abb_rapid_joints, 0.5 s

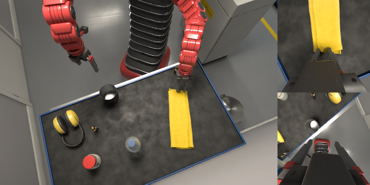R joints 21 36 -25 0 13 -34 31, 663 3 283, 0 0 -100, 0 -100 0, 80. L joints 19 3 27 26 51 -30 17, 499 434 35, 30 14 -94, 42 -91 0, 28. Torso joints 854. Camera 911 393 996, -30 -17 -94, -41 91 -3
T_ROB_R: MoveAbsJ [20.8,35.5,-25.3,0.1,12.9,-33.6,31.2], vmax, fine, tool0;
T_ROB_R: g_MoveTo 80.0;
T_ROB_L: MoveAbsJ [19.1,3.4,26.8,26.1,50.7,-29.9,17.2], vmax, fine, tool0;
T_ROB_L: g_MoveTo 27.5;
Set_torso [853.9];

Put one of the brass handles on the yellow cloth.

T_ROB_R: MoveAbsJ [20.9,35.5,-25.4,0.1,12.9,-33.6,31.2], vmax, fine, tool0;
T_ROB_L: MoveAbsJ [26.5,5.1,26.7,28.7,56.1,-33.9,17.0], vmax, fine, tool0;
T_ROB_L: g_MoveTo 37.8;
